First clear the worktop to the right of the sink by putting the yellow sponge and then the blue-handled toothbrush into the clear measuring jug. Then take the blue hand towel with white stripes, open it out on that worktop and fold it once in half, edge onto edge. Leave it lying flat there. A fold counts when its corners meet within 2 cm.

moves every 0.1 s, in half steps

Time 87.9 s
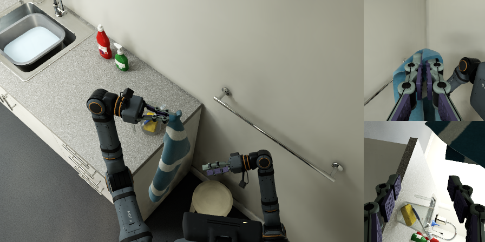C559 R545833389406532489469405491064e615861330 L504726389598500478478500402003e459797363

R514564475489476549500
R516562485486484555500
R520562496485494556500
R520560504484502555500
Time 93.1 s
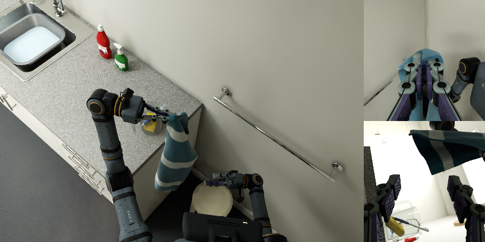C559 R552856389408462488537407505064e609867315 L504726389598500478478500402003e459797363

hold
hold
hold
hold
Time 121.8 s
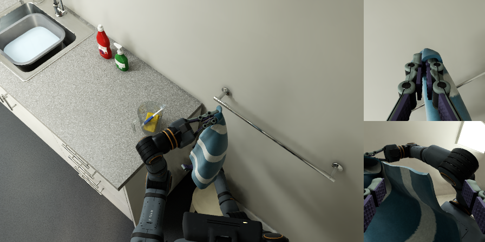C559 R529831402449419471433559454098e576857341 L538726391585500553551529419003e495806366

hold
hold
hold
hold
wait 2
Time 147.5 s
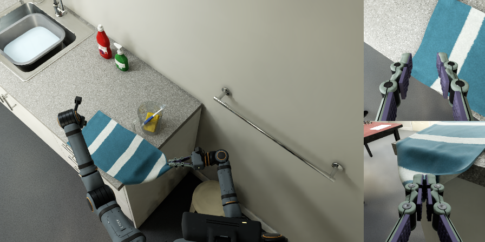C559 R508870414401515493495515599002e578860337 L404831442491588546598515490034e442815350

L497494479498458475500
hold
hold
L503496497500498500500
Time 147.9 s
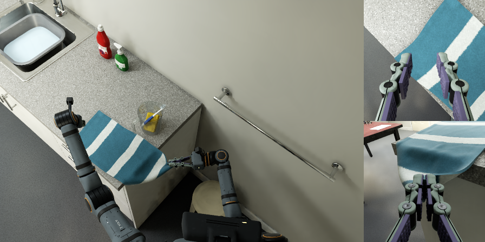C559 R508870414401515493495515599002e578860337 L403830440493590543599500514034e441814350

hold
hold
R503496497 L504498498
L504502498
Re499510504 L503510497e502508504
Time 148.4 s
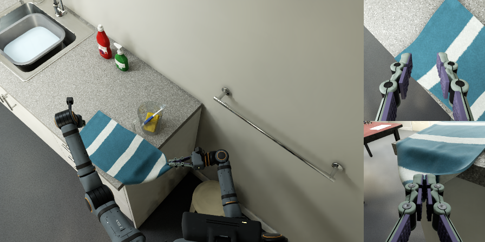C559 R509870413401516493495515599002e578860337 L403831440493590543599501515034e441814350

R501496499e497520503 L503518497e502516504
Re496528504 L503526497e502524504
Re496532504 L503530497e502530504
Re496536504 L503536497e502536504
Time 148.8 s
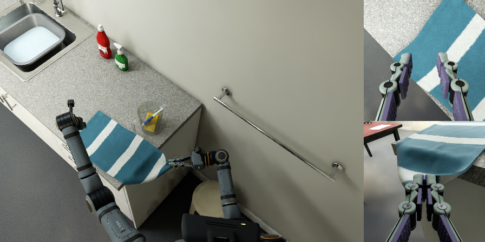C559 R508870414401516493495515599002e577864337 L403836440493590543599501515034e441819350

Re496540507 L504540496e502540504
Re496542507 L503544497e502544504
Re495544509 L503546497e503546503
Re495544509 L503550497e503548503
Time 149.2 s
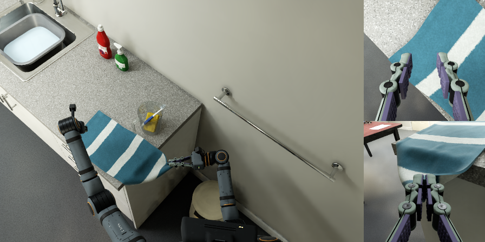C559 R508870414402516493495515599002e576872338 L403843440493590543599501515034e441827350

Re495544512 L503550497e503548503
Re495544512 L503548497e503548503
Re494544513 L503546497e502546504
Re495540512 L503542497e502542504
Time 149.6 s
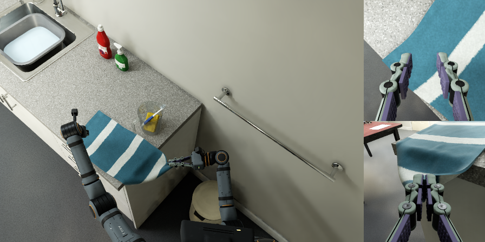C559 R508870414401516493495515599002e575880339 L403853440493590543599501515034e441836350

R503498497e497534513 L503538497e502538504
Re496528510 L503532497e502530504
Re498522509 L503526497e503524503
Re498516509 L503518497e503518503
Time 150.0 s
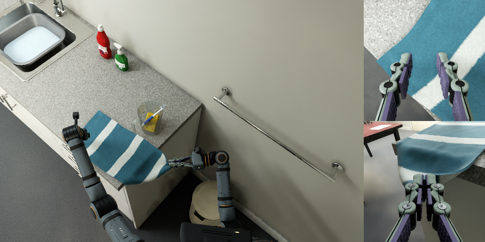C559 R509870413401516493495515599002e575886340 L403859440493590543599501515034e441843350

L503510497
hold
hold
L504516496
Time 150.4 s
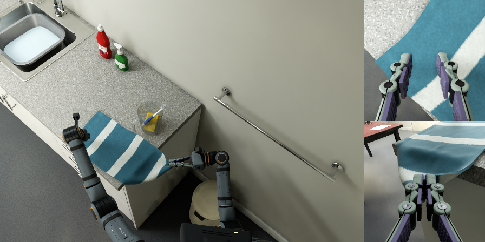C559 R509870413401515493495515599002e574887341 L403860440493590543599501515034e441844350

L504532498501500499500
L504542498
R501500499 L503540497
L503528497
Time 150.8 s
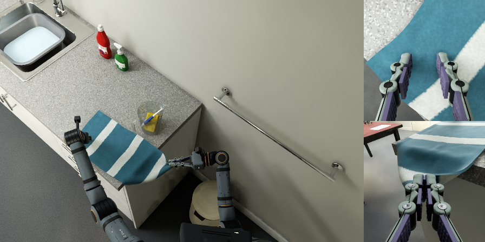C559 R508870413401516493495515599002e575887341 L403868440494590543599500515034e441848348

L503518497
L503508497
hold
hold
hold
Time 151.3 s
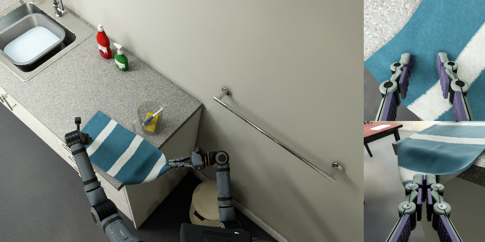C559 R509870413401515493495515599002e574887341 L403869440494590544599500515034e441849348

hold
L503502497499500499490
L503502497499500499490
L503502497499500499490
L503502497500500500490
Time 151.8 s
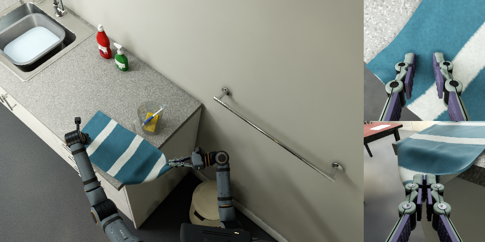C559 R509870413401515493495515599002e574887341 L403869440494590544599499515024e441849348

L501502499500500500490
L501502499500500500490
L501502499500500500490
L503502497500500500493
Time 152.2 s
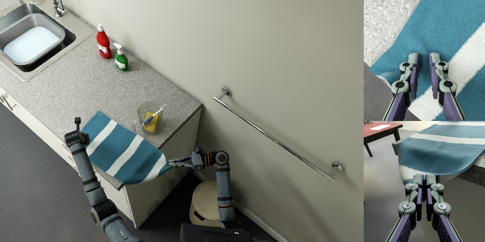C559 R509870413401515493495515599002e574887341 L403869440494590544599500515014e441849348

L503502497499500501493
L503502497497500500494
hold
hold
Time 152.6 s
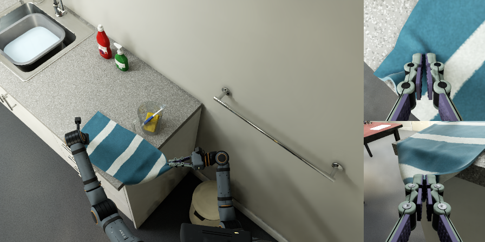C559 R509870413401515493495515599002e574887341 L403869440494590543599500514004e441849348

L501500499500500500500
hold
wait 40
R497498503497494500500 L497504503501498501500
R492498506497486500500 L491506508504498501500
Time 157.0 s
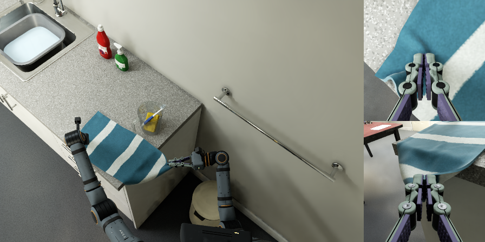C559 R508870413401515493495515599002e574886341 L403869440494590543599500515001e441849348

R484498512497486500500 L482506511507496501500
R478498516499490499500 L474504512509496502500
R471498517498494496500 L468504512511494502500
R468498518 L466504515513494503500
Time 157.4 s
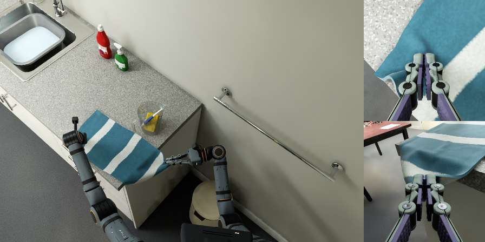C559 R505870416402516484487517598002e573882347 L399869442492587548599500517001e440848348

R468498518500498494500 L466502515513492503500
R468498518 L466502515514494505500
R470496516501498496500 L467502513513494503500
R471498515 L468502512513494503500
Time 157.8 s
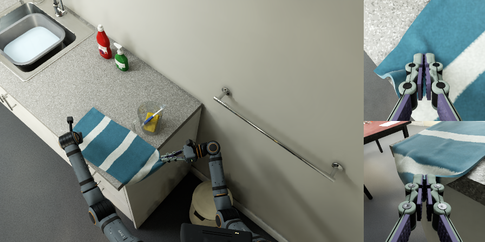C559 R499870419403518483486518597002e570877351 L393869445489583554598500520001e439847347

R477498511500500497500 L475502510510494504500
R484498510 L481502507509496502500
hold
L496502502
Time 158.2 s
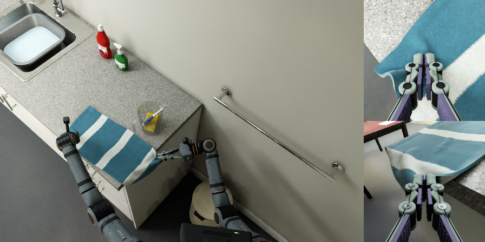C559 R495870421403519482486518597002e569874354 L389869447487580559597500523001e438846347

hold
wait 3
R501498499 L503502497
hold
hold
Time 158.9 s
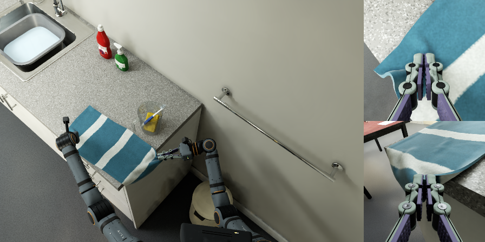C559 R495870422403519483486518597002e569874353 L389869447486580559597500523001e438846347

R497498500499496499500 L497504503501498501500
R492498503500494497500 L493506507503496503500
R483498507498494496500 L485508511507494504500
R477498511500496494500 L479506511512494505500
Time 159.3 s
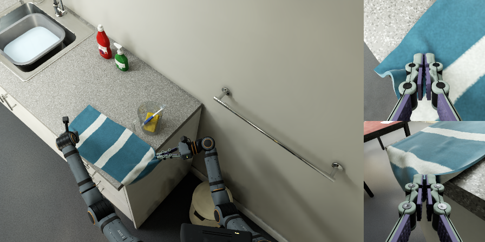C559 R494870422404520480483519597002e568872356 L388869448484578560597500525001e438846347

R470498513501498493500 L472506513514492505500
R466498515502498491500 L467506513517492505500
R466498515502498491500 L466506515519490506500
R464496516501500490500 L466506515520490507500
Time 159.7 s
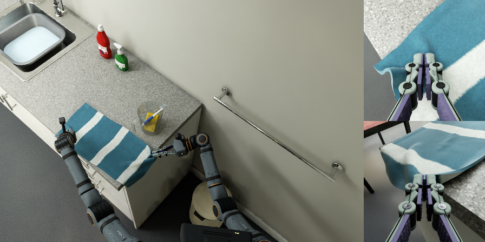C559 R489870425405524478483519597002e566865360 L383869450480572566596500528001e438847346

R464496516502500489500 L466506515520490507500
R464498516502500489500 L466506515519490509500
R464498514504502490500 L466506515517490507500
R464498514504502490500 L467504516517490507500
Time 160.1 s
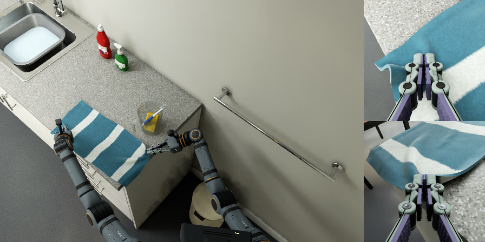C559 R482869428407530478483519597002e564856364 L376869454473562574594500534001e437847345

R467498513504504490500 L470504513517492507500
R472498513504504490500 L474504512516492506500
R479498508 L479504508512494505500
R486498504502502494500 L485504505509494505500
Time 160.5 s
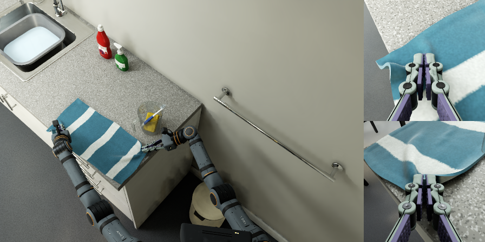C559 R477869430409535480485518597002e562846367 L372870456468554578592500538001e437846346

hold
R499498499
hold
hold
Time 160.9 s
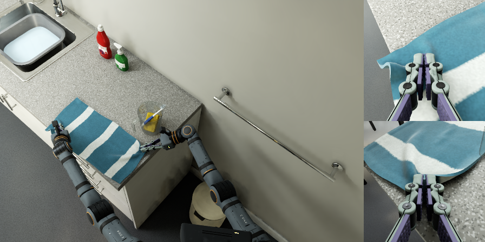C559 R475869431409537481486518597002e561841369 L370870457466551579592500540001e437846346

hold
hold
R504498496500502500533 L503498500500500500540
L503490500500500500540
R502498494500500500500 L501478499503500497540
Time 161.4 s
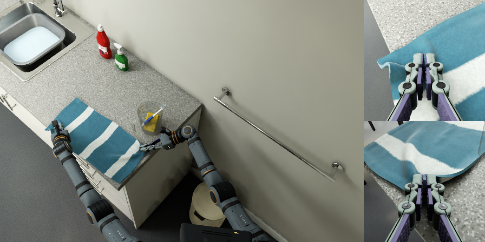C559 R475869431409537481487518598006e561843368 L370869458466551579592500540004e438845347

R505496494 L501466493508502491540
R508490494 L499458486523500477536
R515484492 L496460480536500460500
R524474491 L488468471544498451500
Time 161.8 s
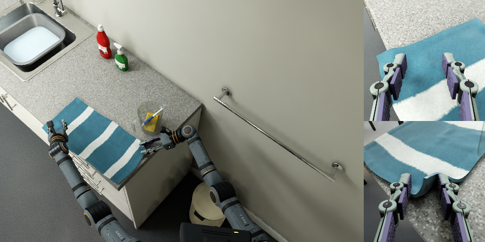C559 R475869432409537481487518597035e561844368 L369865457470548583591490539049e435846344

R533466489 L478472462546496445500
R543454487 L468478448545494446500
R554444481 L461480441543490445500
R566432470500496503500 L458486442545488443500
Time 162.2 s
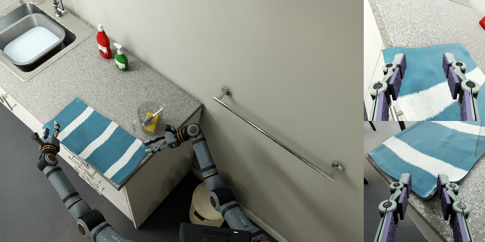C559 R481863431409537481487518598035e563853365 L365861451480533592580451534051e429850335

R577424458500494506500 L460490446546484442500
R582420450502494510500 L463498457549482439500
R582418444504492511500 L470504468548480436500
R580420443505492512500 L474510475548478433500
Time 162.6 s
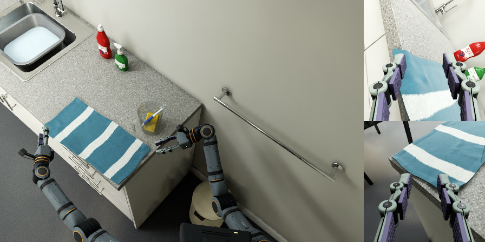C559 R495848423408534480485515598035e566862362 L356860442479511597549415520051e426853329

R576422444505492515500 L479516479544478432500
R568430448505494515500 L485518484540480437500
R558438452505494515500 L489518488533482444500
R544450462 L494514492526486456500
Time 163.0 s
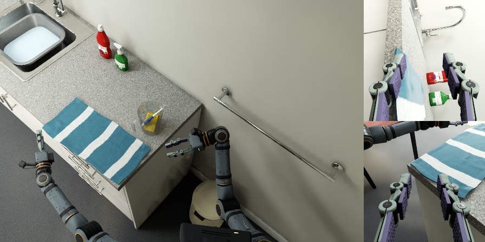C559 R506837415406528479482511598035e571868360 L353863440470499595515401504051e427857327

R531464471503496508500 L497510495518488468500
R517478483 L500504497512494481500
R509488492
hold
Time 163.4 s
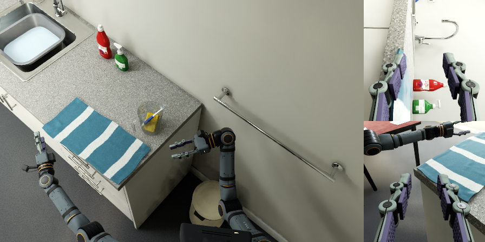C559 R511832411405525479480508598035e573869360 L352865439464495593496400493051e428859327

hold
hold
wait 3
L505494497
hold
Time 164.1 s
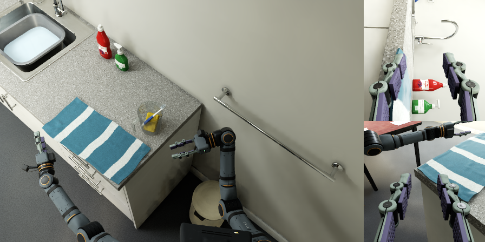C559 R511832411406524478480508598035e573869360 L352865440464495593496400493051e428859327

hold
hold
R503500497 L504496496
R503508497e500510503 L504506496e502512504
R503526497e500526503 L503522497e502528504
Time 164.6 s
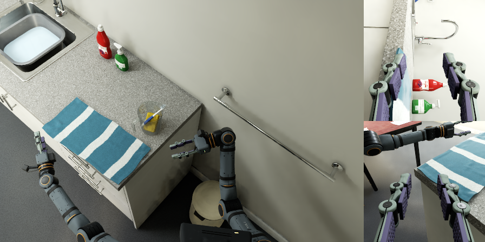C559 R511832411406524478480508598035e573869360 L352866439464495593496400493051e428859327

R501542499e500542503 L503540497e502544504
R501548499e500548503 L503546497e503550505
R501542499e500542503 L503542497e502544504
R503526497e500528503 L503524497e502528504
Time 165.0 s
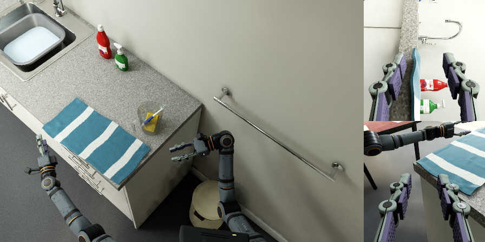C559 R510840411406524478479508598035e573877360 L352874440464495593496400493051e428868327

Le503512505
hold
hold
hold
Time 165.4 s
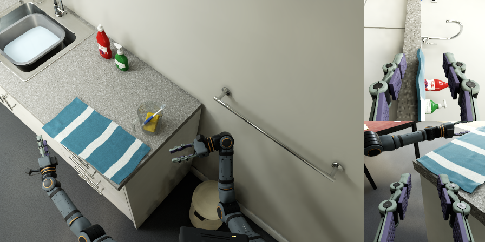C559 R511841410406524478480508598035e573879361 L352875439464495593496400493051e428869327

L507498507500498500500
L510498516501496501500
L515498529500496500500
L517498539498494496500
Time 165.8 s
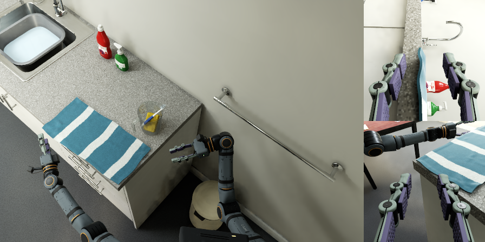C559 R511841411406524478480508598035e573879360 L353875443462495592496400493051e430869330

L520498541497494495500
L518498540495494493500
L516496530494496495500
L513496522496496496500
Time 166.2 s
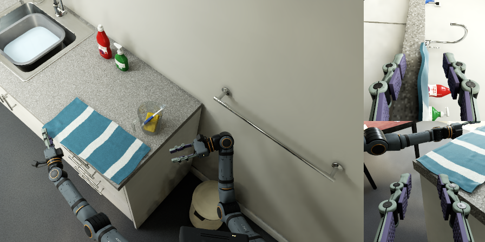C559 R511841411406524478480508598035e573879360 L355876450459498591493400495051e433864338

hold
hold
hold
hold
L505494497500500500460
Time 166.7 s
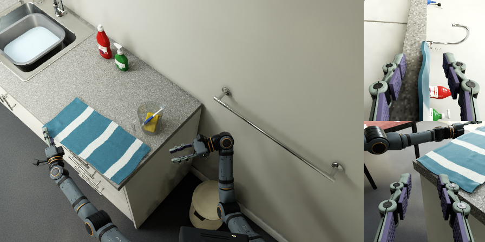C559 R511841410406524478480508598035e573879360 L355876451458500591492400496051e434862340

L505494497500500500460
L505494497500500500460
L504494496500500500460
L505494494500500500461
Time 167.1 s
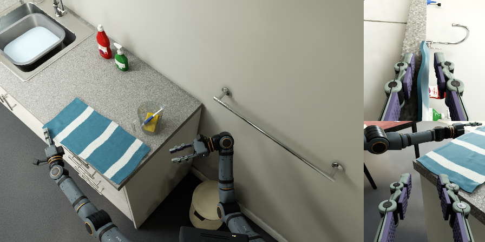C559 R511841411406524478480508598035e573879360 L356876452458500591492400496019e434862340

hold
hold
L504494496
L504496496
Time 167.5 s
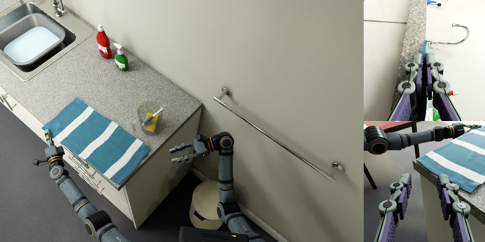C559 R511841410406524478480508598035e573879360 L355876451458500591492400496003e434863340

hold
hold
hold
L505482494499502507500
L507468493500506516500
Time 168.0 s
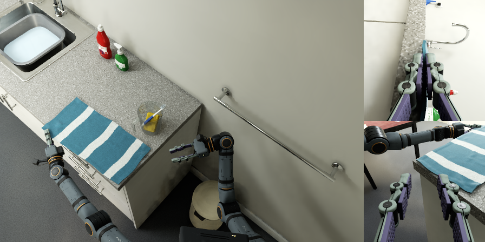C559 R511841411406524478480508598035e573879360 L356875451459499591493400496003e434862340

L509452490500510527500
L516442488499516537500
L540436488499522552500
L566436489497530564500
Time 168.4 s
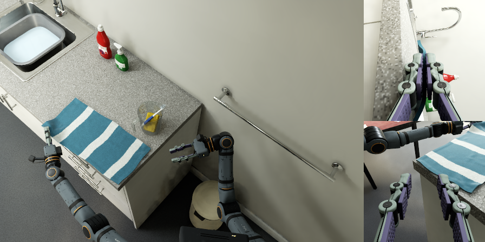C559 R511841411406524478479508598035e573879360 L358867450467492594513401497003e431863337

L593440491499536571500
L609444495500538572500
L616448496504538571500
L616450498507536568500
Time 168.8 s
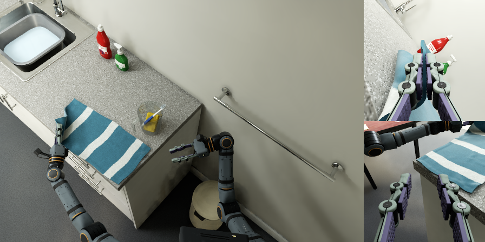C559 R511841410406524478479508598035e573879361 L374858450492484598551415490003e429869329

L618452500512534564500
L619456501516534560500
L620460500519532557500
L619462495520530555500
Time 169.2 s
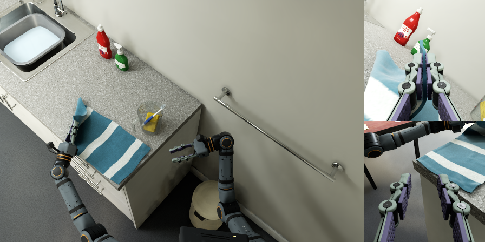C559 R511841411406524478479508598035e573879361 L394851450518478596575439472003e430871328

L615466487523530555500
L609472476525528557500
L601480461524528561500
L592488448524528564500
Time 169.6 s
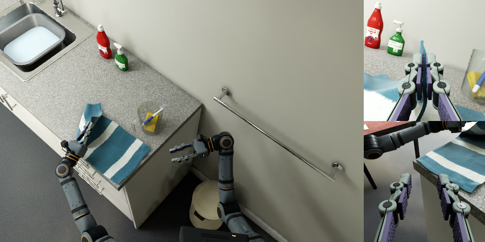C559 R511842411406524478479508598035e573879360 L414846446544476587584476451003e430873327

L586496432525530568500
L586502421526532571500
L587508414526534571500
L585514410527536569500
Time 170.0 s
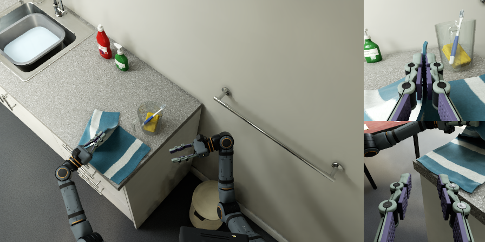C559 R511841410406524478479508597035e573879361 L429847433566487574575518437003e426873320

L581518409528538565500
L574522410529538561500
L563524414528538556500
L549528418527538551500
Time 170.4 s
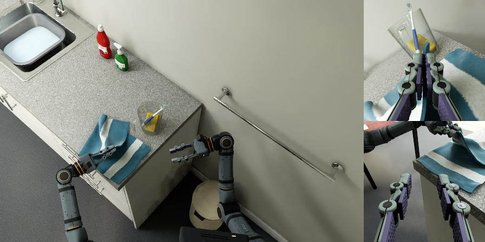C559 R511841411406524478479508598035e573879361 L440851420580500560552549430003e422870312

L532534416523538550500
L517538414520536547500
L505540413514534544500
L495540415511532539500
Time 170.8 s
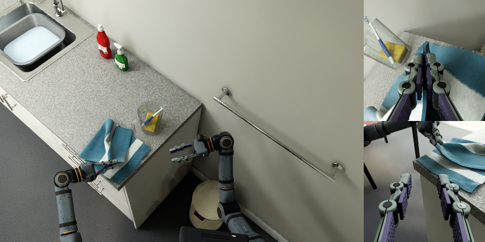C559 R511841411406524478479508598035e573879361 L443858404589520541517569430003e418866306

L488536426506528532500
L486532437504524525500
L487524451501518520500
L491518462501514514500
